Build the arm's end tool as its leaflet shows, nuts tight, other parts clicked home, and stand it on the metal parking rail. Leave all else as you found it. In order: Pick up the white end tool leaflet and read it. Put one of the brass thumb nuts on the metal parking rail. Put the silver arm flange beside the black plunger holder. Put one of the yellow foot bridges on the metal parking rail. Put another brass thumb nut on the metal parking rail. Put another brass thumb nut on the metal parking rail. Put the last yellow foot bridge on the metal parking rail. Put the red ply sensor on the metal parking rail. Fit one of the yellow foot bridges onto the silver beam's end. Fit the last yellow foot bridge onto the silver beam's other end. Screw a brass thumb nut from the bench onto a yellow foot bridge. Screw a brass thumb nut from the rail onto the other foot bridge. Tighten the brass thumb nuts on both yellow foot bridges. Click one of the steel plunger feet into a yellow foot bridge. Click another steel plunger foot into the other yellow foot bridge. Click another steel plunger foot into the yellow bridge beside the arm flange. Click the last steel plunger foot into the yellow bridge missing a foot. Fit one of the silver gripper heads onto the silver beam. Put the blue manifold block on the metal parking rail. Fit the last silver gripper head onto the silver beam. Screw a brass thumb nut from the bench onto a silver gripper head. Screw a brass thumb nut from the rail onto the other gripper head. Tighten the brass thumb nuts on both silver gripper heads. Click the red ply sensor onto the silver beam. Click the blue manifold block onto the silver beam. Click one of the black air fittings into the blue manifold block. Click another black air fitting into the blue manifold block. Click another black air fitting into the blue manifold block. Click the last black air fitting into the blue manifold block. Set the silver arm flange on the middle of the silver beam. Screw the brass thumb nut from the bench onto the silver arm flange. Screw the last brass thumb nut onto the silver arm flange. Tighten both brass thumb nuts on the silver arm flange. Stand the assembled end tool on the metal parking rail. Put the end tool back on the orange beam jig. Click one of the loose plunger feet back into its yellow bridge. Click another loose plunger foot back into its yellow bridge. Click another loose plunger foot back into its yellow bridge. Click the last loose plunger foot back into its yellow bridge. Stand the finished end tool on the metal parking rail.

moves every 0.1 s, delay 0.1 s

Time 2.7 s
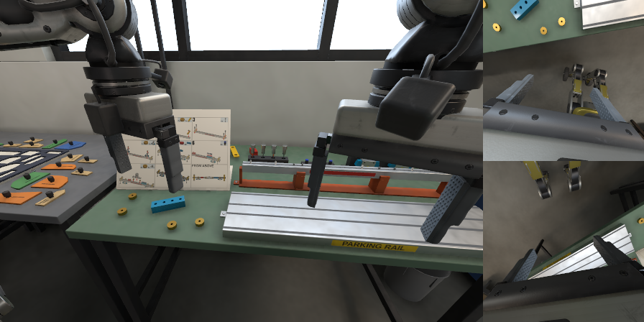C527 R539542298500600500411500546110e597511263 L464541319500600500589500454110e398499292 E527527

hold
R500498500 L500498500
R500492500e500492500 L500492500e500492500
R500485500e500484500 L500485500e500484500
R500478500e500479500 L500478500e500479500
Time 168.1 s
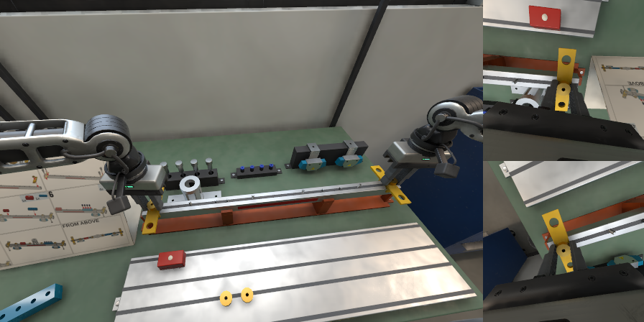C546 R605606335499600500400499498024e627537268 L446606316500600500400500501024e388533277 E493546

R500500500500512500500 L500500500500513500500
R500500500500533500500 L500500500501536500500
R500500500500548500500 L500500500501552500500
R500500500500553500500 L500500500500557500500
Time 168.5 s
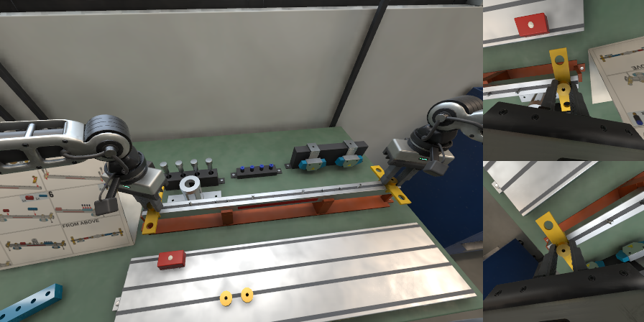C546 R605606335500600500404499529024e627537268 L446606315500600500406500534023e388533277 E493546

R500500500500554500500 L500500500500557500500e501497502
R500500500500554500500 L500500500500557500500
R500500500500554500500 L500500500500558500500
R500500500500554500500 L500500500500558500500e502496501
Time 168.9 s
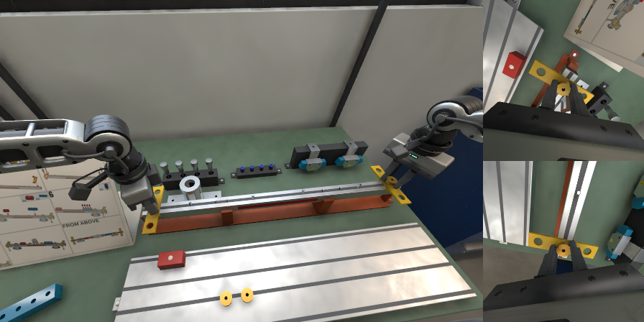C546 R605606335500600500454500589024e627537268 L446606316500600500463500593023e388532277 E493546

R500500500500554500500 L500500500500558500500
R500500500500554500500 L500500500500558500500
R500500500500554500500 L500500500500558500500
R500500500500554500500 L500500500500557500500e500497500
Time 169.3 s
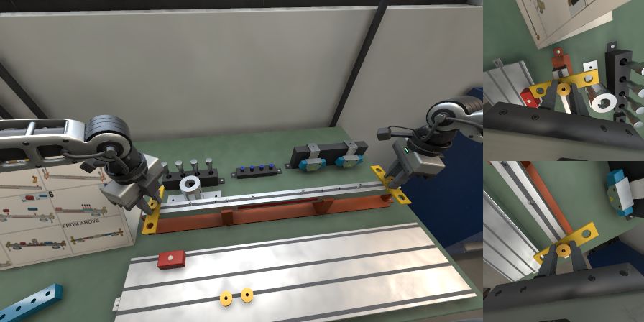C546 R605606335500600500521500598024e627537268 L446606316500600500536500593023e388531278 E493546

R500500500500554500500 L500500500500557500500
R500500500500554500500 L500501500500558500500
R500500500500554500500 L500501500500558500500e501497501
R500500500500554500500 L500501500500558500500
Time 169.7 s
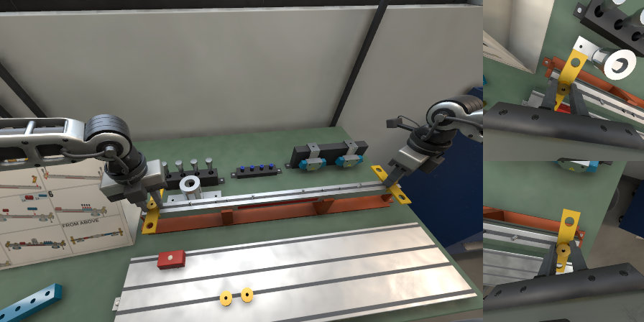C546 R605606335501600500590500544024e627538268 L446606316500600500597500524023e389530278 E493546

R500500500500554500500 L500501500500558500500
R500500500500554500500 L500501500500558500500
R500500500500554500500 L500501500500545500500
R500500500500555500500e501496501 L500501500500522500500
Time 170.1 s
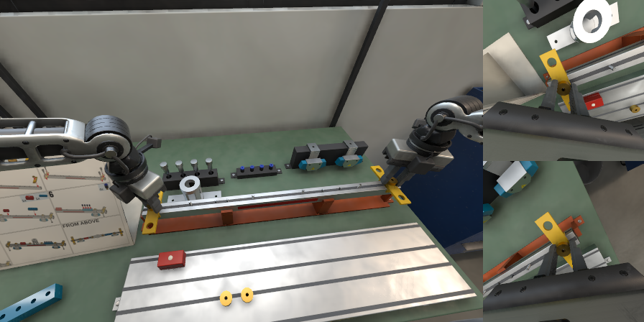C546 R605606335500600500595499468025e627538268 L446606316500600500583500444023e389530278 E493546

R500500500500552500500
R500500501500546500500
R500500500500542500500
R500500500500542500500
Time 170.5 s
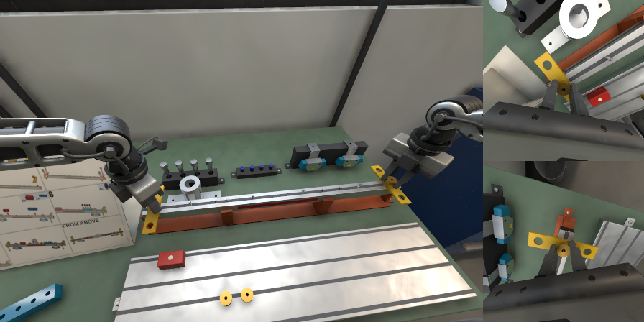C546 R605606335500600500550500413023e627537268 L446606316500600500576500435023e389530278 E493546

R500500500500542500500
R500500500500542500500
R500500500500542500500 L500500500500500500500
R500500500500541500500
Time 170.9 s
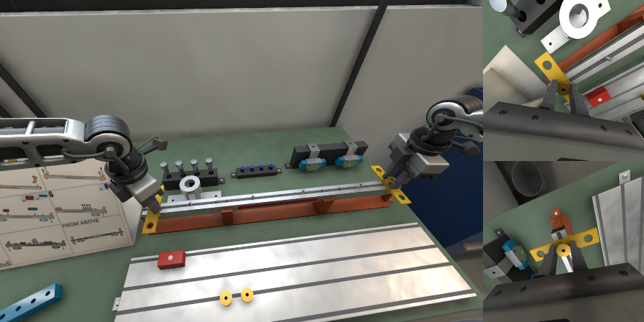C546 R605606335500600500492500400025e627537268 L446606316500600500576500435023e389530278 E493546

R500500500500541500500
R501500500500542500500
R501500500500534500500
R500500500500517500500
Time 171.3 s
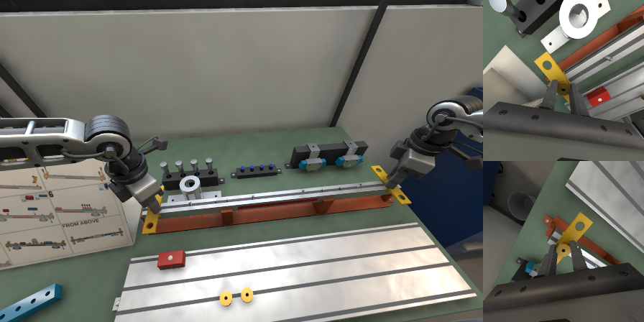C546 R605606335500600500438500421025e627537268 L446606316500600500576500435023e389530278 E493546

R500500500500505500500
hold
hold
R500500500500500500514 L500500500500500500515
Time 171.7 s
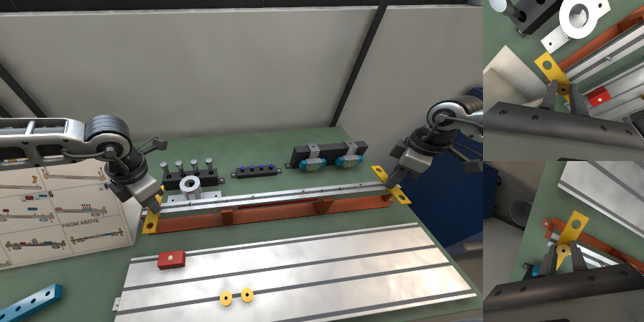C546 R605606335500600500432500427025e627537268 L446606316500600500576500435023e389530278 E493546

R500500500500500500508 L500500500500500500510
hold
hold
hold
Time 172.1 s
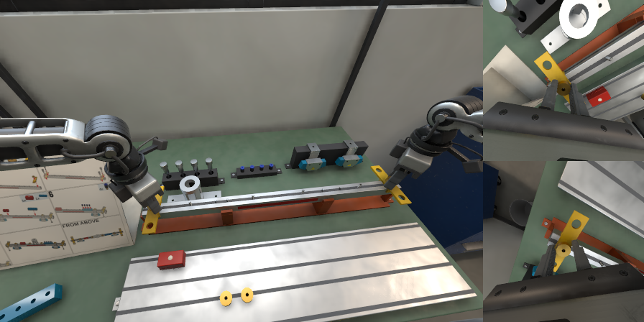C546 R605606335500600500432500427033e627537268 L446606316500600500576500435023e389530278 E493546

hold
L500500500500487500500e501497501
L500501500500465500500
L500500500500449500500
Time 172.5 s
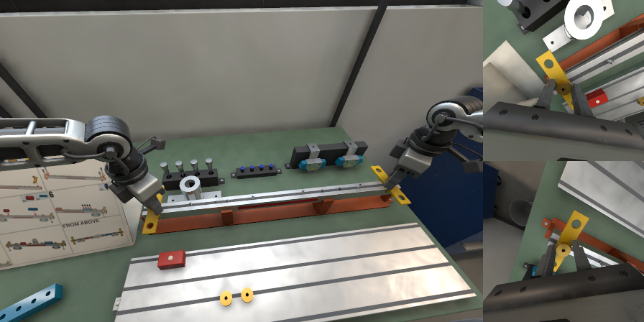C546 R605607335500600500432500427033e627538268 L446606316500600500585500447033e389530278 E493546

L500500500500443500500
L500500500500442500500e499500499
L500500500500442500500
L500500500500442500500
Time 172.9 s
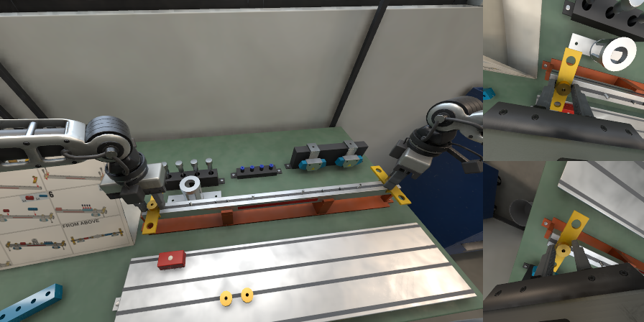C546 R605606335500600500432500427033e627537268 L446606316500600500596500527033e389530278 E493546

R500500501 L500500500500442500500
L500500500500443500500e500500500
L500500500500443500500
L500500500500442500500
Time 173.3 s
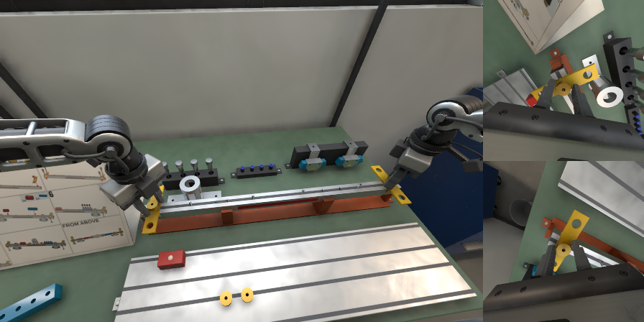C546 R605606335500600500432500427033e627538268 L446606316500600500544500590033e389531278 E493546

L500500500500442500500
L500500500501442500500e498502499
L500500500501442500500
L500500500500443500500
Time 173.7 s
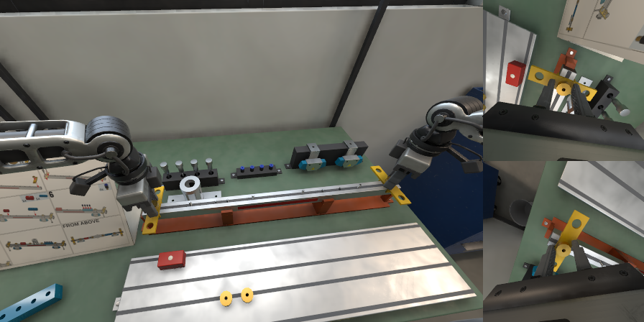C546 R605607335500600500432500427033e627537268 L446606315500600500460500592033e388532277 E493546

L500500500500443500500e500499501
L500500500500442500500
L500500500500442500500
L500500500500455500500
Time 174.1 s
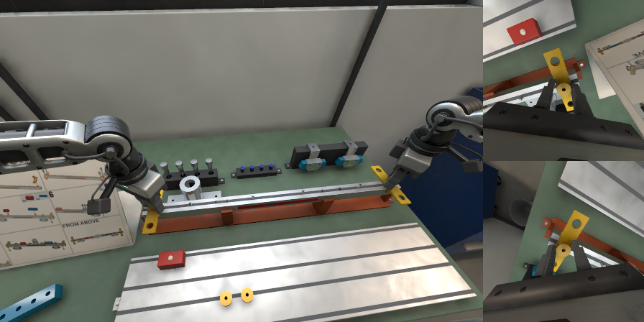C546 R605606335500600500432500427033e627537268 L447606316500600500405500531033e388533277 E493546

L500500500500478500500
L500500500500494500500
hold
hold
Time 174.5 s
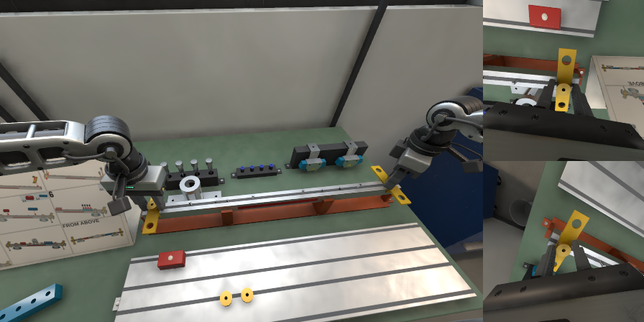C546 R605606335500600500432500427033e627537268 L446606316500600500400500501033e388534277 E493546

L500500500500501500467
hold
L500500500500500500500
hold
L500500500500513500500
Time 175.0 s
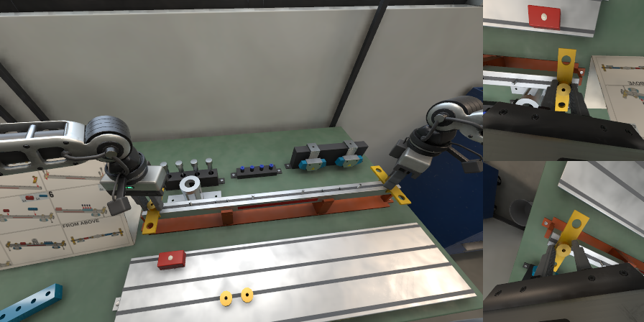C546 R605606335500600500432500427033e627537268 L446606316500600500400500501024e388534277 E493546

L500500500500535500500
L500500500500551500500e501495502
L500500500500557500500
L500500500500558500500
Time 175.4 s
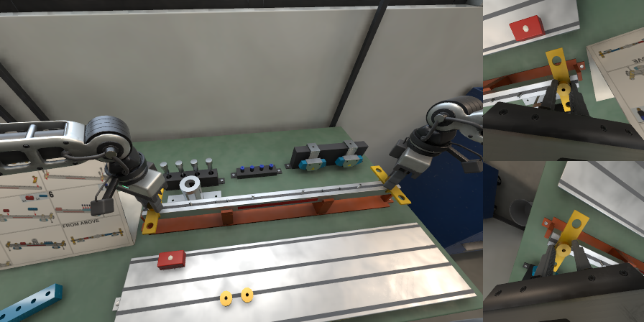C546 R605606335500600500432500427033e627537268 L446606316500600500410500543023e388533277 E493546

L500500500500558500500
L500500500500558500500
L500500500500558500500e501495500
L500500500500557500500
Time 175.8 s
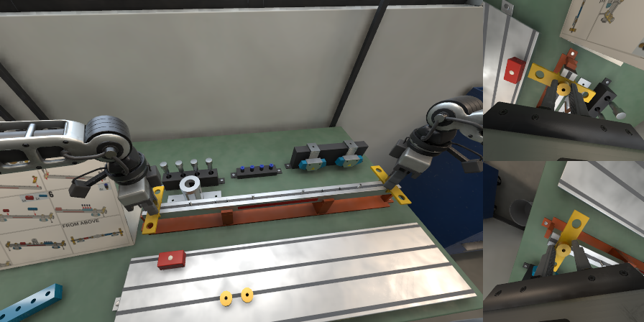C546 R605606335500600500432500427033e627537268 L446606316500600500464500593023e388532277 E493546

L500500500500557500500
L500500500500558500500
L500500500500558500500
Re500501500 L500500500500558500500e501496501
